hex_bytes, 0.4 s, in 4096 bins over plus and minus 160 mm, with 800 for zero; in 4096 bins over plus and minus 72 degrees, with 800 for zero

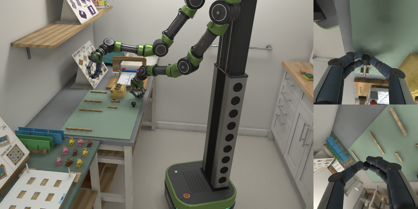R -393 711 1757, -22 85 -48, 58 51 64, 8, tips 0 -13 145, 12 10 145, -12 14 147. L -107 916 1904, 6 96 27, -99 3 10, 14, tips 0 16 145, 12 -15 147, -12 -15 146. Base. Camera 949, 1 46 89, 100 -3 0

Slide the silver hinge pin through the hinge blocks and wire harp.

800800800800800800FFF8007F38068008008008008008008D68386307EF8037D6FFF800800800800800800800800800800800800
